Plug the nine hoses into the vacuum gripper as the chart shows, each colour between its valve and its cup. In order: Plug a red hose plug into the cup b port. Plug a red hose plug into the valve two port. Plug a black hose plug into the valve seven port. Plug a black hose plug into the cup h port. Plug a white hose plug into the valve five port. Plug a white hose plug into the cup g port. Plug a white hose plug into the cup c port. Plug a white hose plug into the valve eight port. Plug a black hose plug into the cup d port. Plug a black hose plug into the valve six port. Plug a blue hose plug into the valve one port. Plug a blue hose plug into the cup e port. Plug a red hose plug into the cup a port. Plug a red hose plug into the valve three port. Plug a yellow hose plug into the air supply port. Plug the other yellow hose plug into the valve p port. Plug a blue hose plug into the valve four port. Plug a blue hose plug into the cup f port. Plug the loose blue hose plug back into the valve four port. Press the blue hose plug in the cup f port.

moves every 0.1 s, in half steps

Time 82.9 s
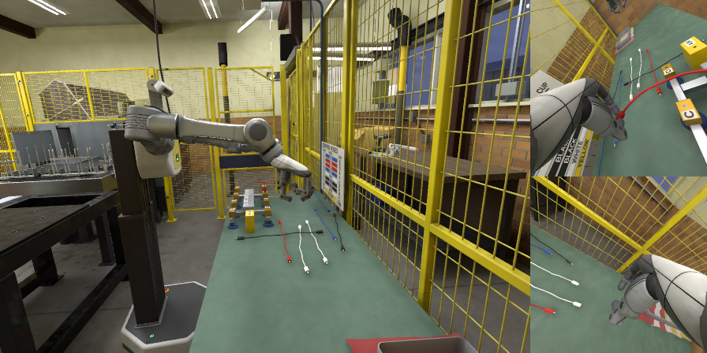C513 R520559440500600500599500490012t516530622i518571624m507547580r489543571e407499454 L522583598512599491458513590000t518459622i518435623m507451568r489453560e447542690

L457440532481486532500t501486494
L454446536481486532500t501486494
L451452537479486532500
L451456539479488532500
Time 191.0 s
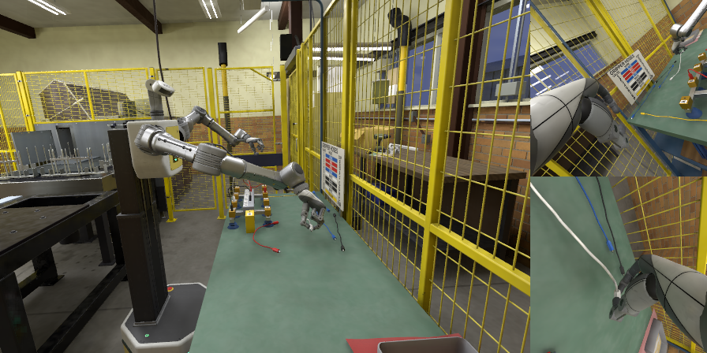C513 R539605494479581446595530509002t517537622i519561623m507549567r489546561e448531482 L487561722538588470430548553013t516470622i518429623m507453581r490456571e375489749

R479476575531490524500t501513495
R479474573531488522500
R479474573531486522500
R478474571529484522500
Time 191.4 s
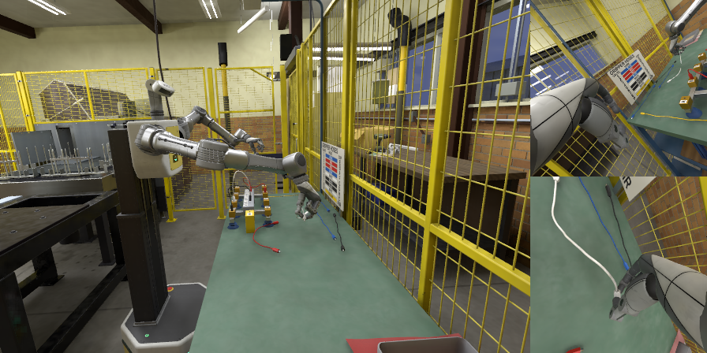C513 R535600510470587461588542525002t517537622i519561624m507549567r489546561e450528484 L487561722538588470430548553013t516470622i518429623m507453581r490456571e375489749

R478476571530482520500
R477476573530482518500
R477476573530482518500e517494523
R476476570530480518500
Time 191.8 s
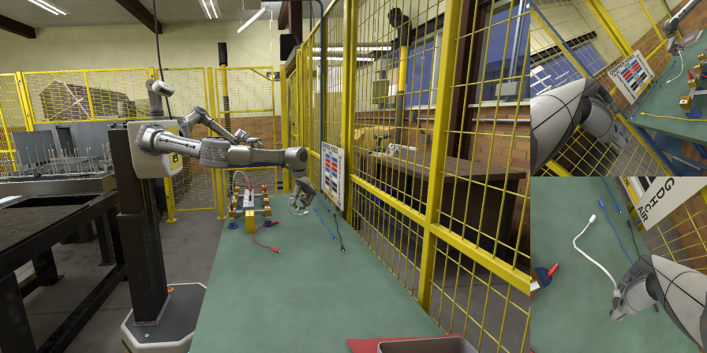C513 R530596526462589475577545545002t517537622i519561624m507549567r489546561e452526486 L487561722538588470430548553013t516470622i518429623m507453581r490456571e375489749

R474478570531480516500
R472478569531480514500
R468480568531478514500
R466480568531478514500
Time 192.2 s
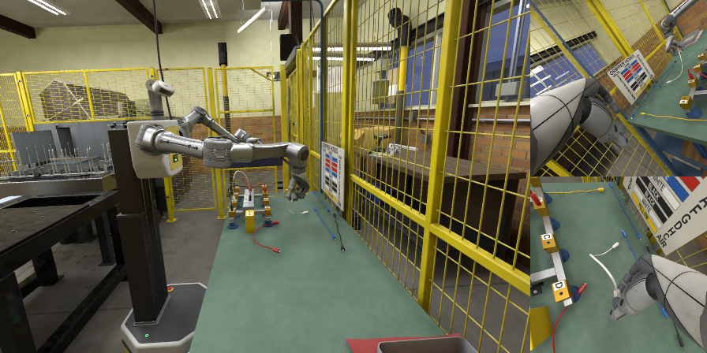C513 R524591541456589487564541565002t517537622i519561624m507549567r489546561e454527489 L487561722538588470430548553013t516470622i518429623m507453581r490456571e375489749

R465482565530478512500
R463484565531478510500
R461484564531476510500e506518518
R456484565533476508500e506518516
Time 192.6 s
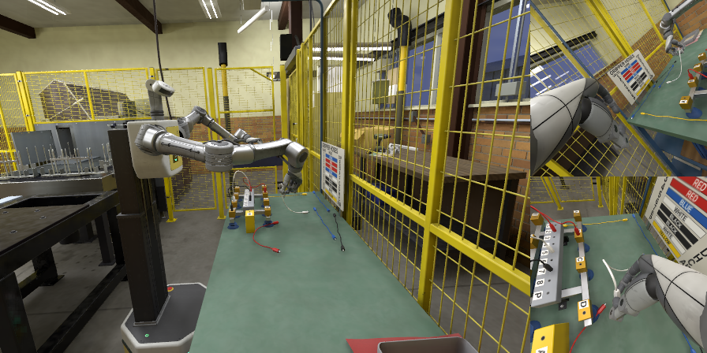C513 R517588556451587498548530582002t517537622i519561624m507549567r489546561e455531491 L487561722538588470430548553013t516470622i518429623m507453581r490456571e375489749

R454486569533476508500
R451490572531478508500
R447494579530478505500
R443502585528480505500
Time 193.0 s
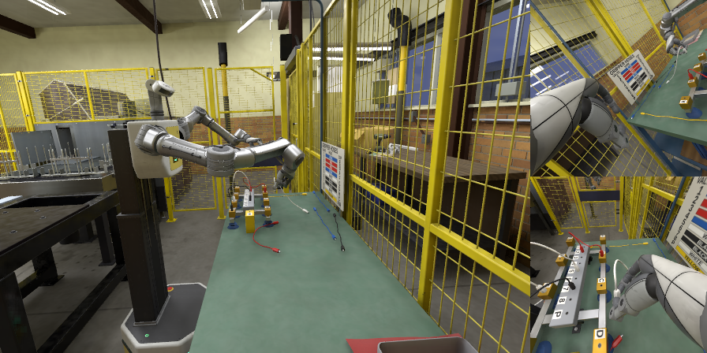C513 R507585572446584508532512594002t517537622i519561624m507549567r489546561e455536494 L487561722538588470430548553013t516470622i518429623m507453581r490456571e375489749

R444518583522486504500
R448534573514492502500
R466546545508496502500e500534523
R486550515504498501500t501511496i502490495
